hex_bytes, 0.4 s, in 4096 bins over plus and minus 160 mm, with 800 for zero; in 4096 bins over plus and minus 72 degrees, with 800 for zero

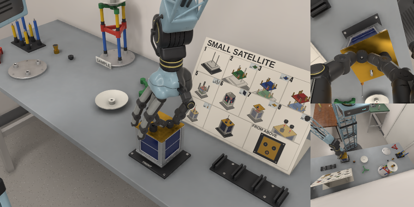R 40 622 776, 0 100 0, -94 0 -35, 18, tips 0 -22 176, 30 94 176, 0 19 177, -30 94 176. Base. Camera 774, 0 59 81, 100 0 0

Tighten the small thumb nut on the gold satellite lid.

7FA7FC8017FD801C23FBC800800800800800800800800800800800800800800800
